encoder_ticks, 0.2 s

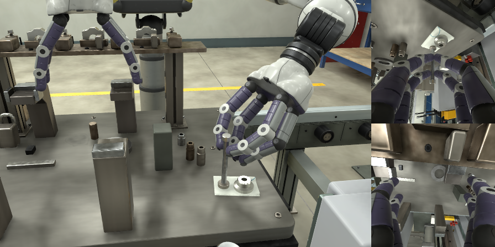R joints 88 33 -80 95 88 -98 -32, 720 -207 332, 0 0 -100, -7 100 0, 202, tips 29 -117 235, 29 116 235, -29 116 235, -29 -116 235. L joints 71 32 -76 72 -82 52 51, 931 125 204, 26 -63 -73, 92 39 0, 0, tips 30 14 234, 29 -9 234, -29 -18 235, -29 16 235. Torso joints 494. Camera 1518 -96 572, -88 15 -44, 17 99 0
3044,2422,1135,3132,3054,928,1683,202,29,-117,235,29,116,235,-29,116,235,-29,-116,235,2855,2414,1186,2864,1120,2642,2633,0,30,14,234,29,-9,234,-29,-18,235,-29,16,235,494

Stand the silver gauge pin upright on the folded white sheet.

3044,2422,1135,3132,3054,928,1683,202,29,-117,235,29,116,235,-29,116,235,-29,-116,235,2855,2414,1187,2864,1120,2642,2633,0,30,18,234,29,-13,234,-29,-19,234,-29,17,234,494
